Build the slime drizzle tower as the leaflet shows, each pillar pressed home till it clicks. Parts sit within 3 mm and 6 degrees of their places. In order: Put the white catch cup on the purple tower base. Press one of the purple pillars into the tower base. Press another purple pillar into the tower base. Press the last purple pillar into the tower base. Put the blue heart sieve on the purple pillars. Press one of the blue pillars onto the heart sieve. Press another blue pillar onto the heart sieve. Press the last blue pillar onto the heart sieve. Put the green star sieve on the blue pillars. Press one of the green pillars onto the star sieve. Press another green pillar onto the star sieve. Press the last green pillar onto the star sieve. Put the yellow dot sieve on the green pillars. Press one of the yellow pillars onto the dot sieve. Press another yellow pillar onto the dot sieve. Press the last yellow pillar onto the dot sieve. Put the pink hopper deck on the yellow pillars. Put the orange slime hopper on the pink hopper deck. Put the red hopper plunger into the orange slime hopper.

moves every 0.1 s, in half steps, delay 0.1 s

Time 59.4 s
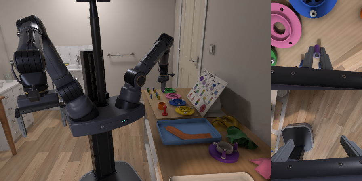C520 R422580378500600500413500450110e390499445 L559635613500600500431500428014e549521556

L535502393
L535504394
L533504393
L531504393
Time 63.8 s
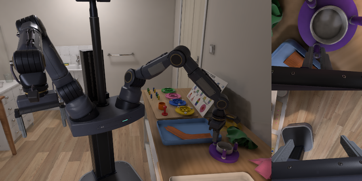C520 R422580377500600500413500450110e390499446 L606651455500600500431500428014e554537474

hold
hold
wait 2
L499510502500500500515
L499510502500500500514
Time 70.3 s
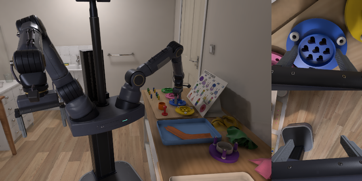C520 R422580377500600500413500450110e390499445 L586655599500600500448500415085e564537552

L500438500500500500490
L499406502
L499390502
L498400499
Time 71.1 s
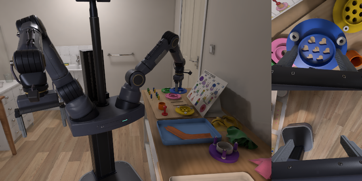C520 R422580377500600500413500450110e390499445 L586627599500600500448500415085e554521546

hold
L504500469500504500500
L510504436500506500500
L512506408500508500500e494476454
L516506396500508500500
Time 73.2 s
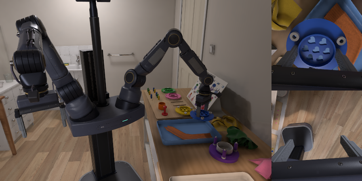C520 R422580377500600500413500450110e390499445 L603634495499600500425500434085e552517500

L519502389500510500500
L518502386500510500500
L519504385499510497500
L519504389499508497500
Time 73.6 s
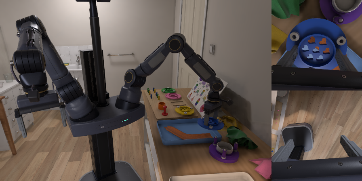C520 R422580377500600500413500450110e390499446 L607635471499600500420500440085e553524488

L519506385498510499500
L517508390500510500500
L512512408500508500500
L509514433498506499500
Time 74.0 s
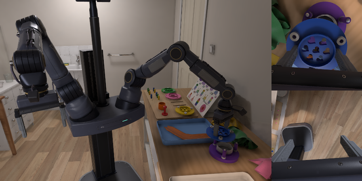C520 R422580377500600500413500450110e390499446 L611637447500600501416500445085e554535477

L504510464
hold
hold
hold
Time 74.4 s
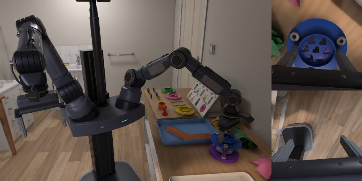C520 R422580377500600500413500450110e390499446 L612639441500600500415500447085e555538475

hold
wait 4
L500504504
L500512504
L500514504e501514489
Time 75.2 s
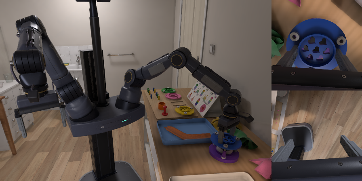C520 R422580377500600500413500450110e390499446 L612640441500600500415500447085e555539474

L499512502e499512488
Le501508494
L499500502
L499498502
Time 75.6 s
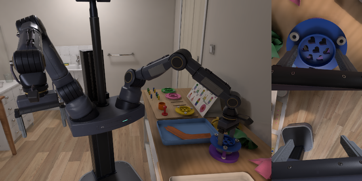C520 R422580377500600500413500450110e390499446 L612642441500600500415500447085e555540473

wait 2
L497500501
L497504501500500500514
L499504502500500500513
L499500502
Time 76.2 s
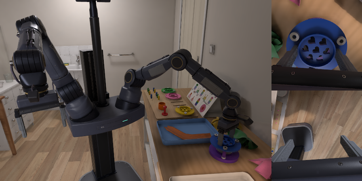C520 R422580377500600500413500450110e390499446 L612643441500600500415500447086e555540473

hold
L498494504
L498470508
L493444519500498500496
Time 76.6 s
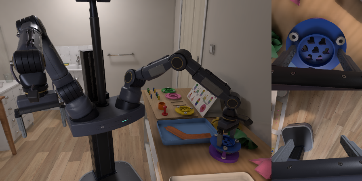C520 R422580377500600500413500450110e390499446 L612642441500600500415500447098e555539474

L480444550500492500500
L466464582500486500496
L459482600500482500500
L455494600500482500497
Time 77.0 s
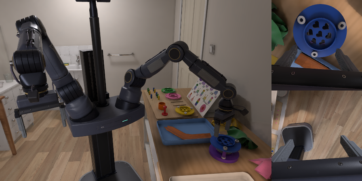C520 R422580377500600500413500450110e390499446 L607633454500600500419500441090e550525482

L455498605502482501500
L453498608502482501496
L455498609500484500500
L455498609500484500496
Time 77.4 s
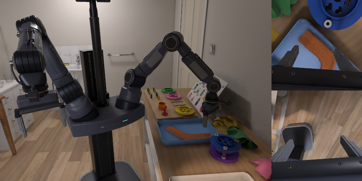C520 R422580377500600500413500450110e390499446 L598633475500600500428500431083e547515494

L455498609502482501500
L455498605502482501497e486472547
L457496606500482500500e488476547
L457496608500482500496e487478554
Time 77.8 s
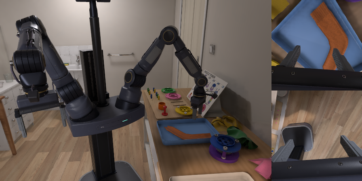C520 R422580377500600500413500450110e390499445 L589633498500600500437500422076e544509505

L457498610500482500500e488482556
L455500609501482503496
L453500608502482501500
L454498607500484500496
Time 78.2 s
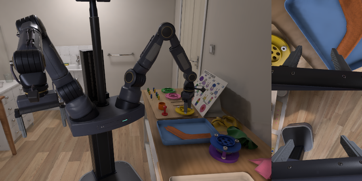C520 R422580377500600500413500450110e390499445 L580632521500600500448500415068e541505517

L454496607500484500500
L454496607500482500497
L451498608500482500500
L450498605502482501496
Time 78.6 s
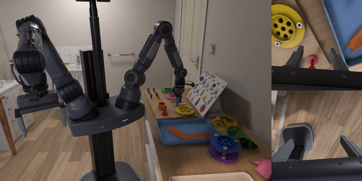C520 R422580377500600500413500450110e390499445 L570632543500600499459500409061e538504528

L451502608502482501500
L452504610500482500496
L456506607500484500500
L455506609502482501497
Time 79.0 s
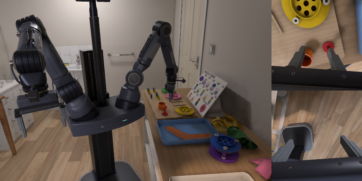C520 R422580377500600500413500450110e390499445 L561633565500600499471500404053e540506535

L454508607502482501500
L455510605500482500496
L454510607500482500500
L456510607500484500496e530546553
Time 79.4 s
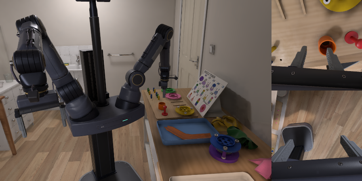C520 R422580377500600500413500450110e390499445 L552635588500600499484499401046e546513545

L456510607502484501500
L456510607502482501497
L456512607501482498500
L459514605501482498496
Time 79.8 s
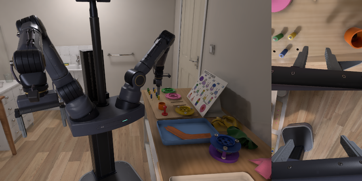C520 R422580378500600500413500450110e390499445 L543637610500600500496500400039e550524558

L457514606500482500500
L458516598502482501500
L466526573502488501500
L480534541501494498500
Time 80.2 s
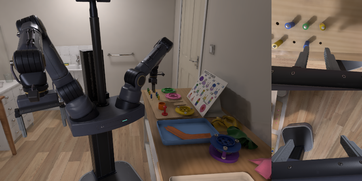C520 R422580378500600500413500450110e390499445 L534640631500600500509500400035e549536572

L491526518
L497508505502500501503
L500498500502500501500
hold
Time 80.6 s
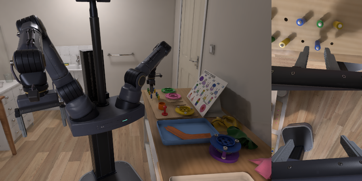C520 R422580378500600500413500450110e390499445 L533645635500600500510500400035e549539575

hold
L498500499500500500496
hold
hold
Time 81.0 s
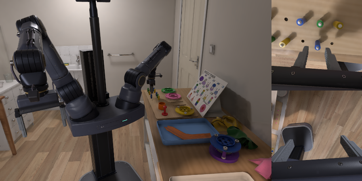C520 R422580378500600500413500450110e390499445 L532645635500600500510500401036e549539575

hold
hold
L500498500
hold
L501498498
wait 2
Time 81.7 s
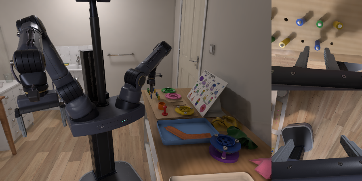C520 R422580378500600500413500450110e390499445 L533645635500600500510500401034e549539575

hold
L497522501
L497542501
L496550498
L498542499
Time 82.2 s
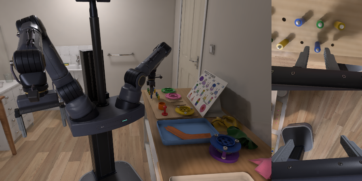C520 R422580378500600500413500450110e390499445 L533650635500600500510500401034e549543577

L498526499
hold
hold
L500498500500500500466
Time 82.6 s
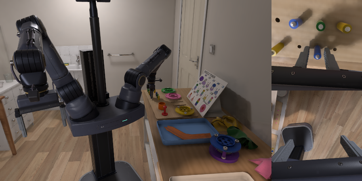C520 R422580378500600500413500450110e390499445 L532655635500600500510500401034e549545579

hold
L498498499
L498498499
hold
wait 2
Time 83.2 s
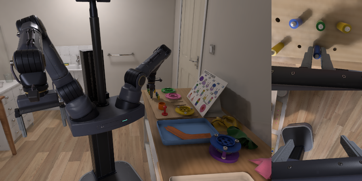C520 R422580378500600500413500450110e390499445 L532655634500600500510500401015e549545578

hold
L499494502
L500468500e504484488
L500438496e503462475
L508420470e504440455
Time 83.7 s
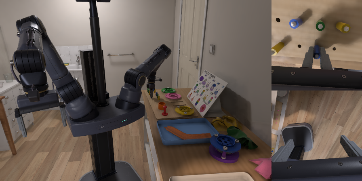C520 R422580378500600500413500450110e390499445 L533651635500600500510500401014e550541576

L519424440
L530442417
L536460400
L537472393
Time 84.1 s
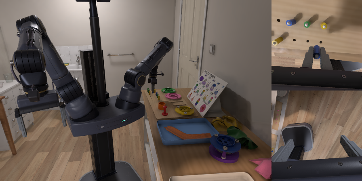C520 R422580378500600500413500450110e390499445 L537637621500600500510500401014e551526561

L535472393
L535472393
L535474393
L536478395
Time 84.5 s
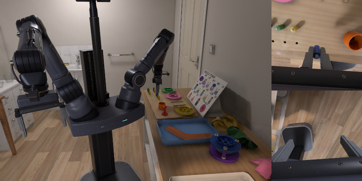C520 R422580378500600500413500450110e390499445 L545631599500600500510500401014e546513545

L536482400
L538484396
L538486392
L538490392
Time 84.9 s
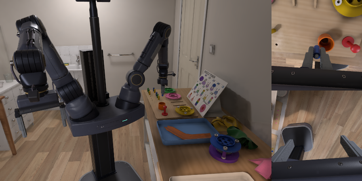C520 R422580377500600500413500450110e390499445 L553628577500600500510500401014e536504535

L540494393
L538496392
L536496391
L536496391
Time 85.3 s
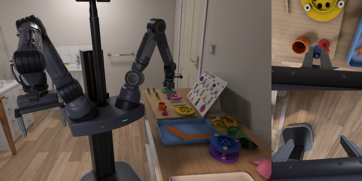C520 R422580377500600500413500450110e390499445 L561627554500600500510500400014e529500532

L537494393
L536492395
L538492396
L539494394
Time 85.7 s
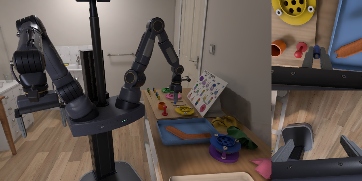C520 R422580377500600500413500450110e390499445 L569626531500600500510500400014e530500528

L541494395e521508448
L540494393e522510442
L538494392e521512439
L535496393
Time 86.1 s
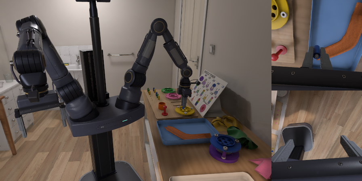C520 R422580377500600500413500450110e390499445 L577625508500600500510501401014e535502516

L534496396
L535496394
L535494393
L535494394
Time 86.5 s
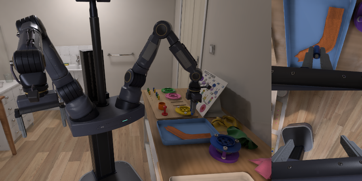C520 R422580377500600500413500450110e390499445 L585624485499600500510501401014e538506503

L535492397
L535494399
L537496398
L537496398
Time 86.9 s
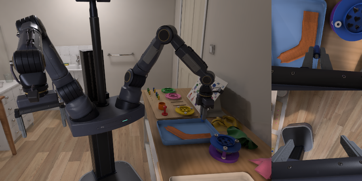C520 R422580377500600500413500450110e390499446 L592623463499600500510501401014e542513489

L541496395
L541498395
L540504397
L535518412
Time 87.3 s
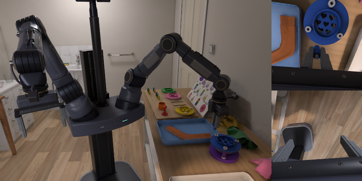C520 R422580377500600500413500450110e390499446 L601623441499600500510501401014e546525476

L526534430
L515546461
L506548483
L502530496
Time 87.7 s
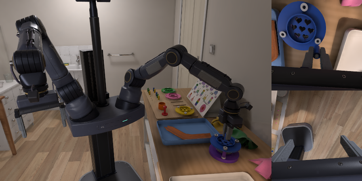C520 R422580377500600500413500450110e390499446 L606630428499600500510501401014e550537469

L500510500
hold
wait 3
L498498504
hold
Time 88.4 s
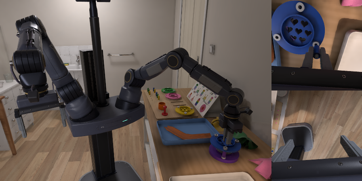C520 R422580377500600500413500450110e390499446 L606633428500600500510500401014e550538469

hold
hold
L498508504
L500516504
L500518504
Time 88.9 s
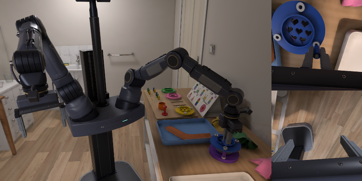C520 R422580377500600500413500450110e390499446 L606634428500600500510500401014e550538469

L501514503
L499514502
L499514502
L499510502
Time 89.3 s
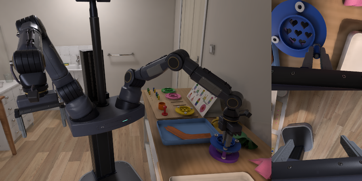C520 R422580377500600500413500450110e390499446 L606637428500600500510500401014e551540468

hold
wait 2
L499508502500500500515
L499508502500500500514
hold
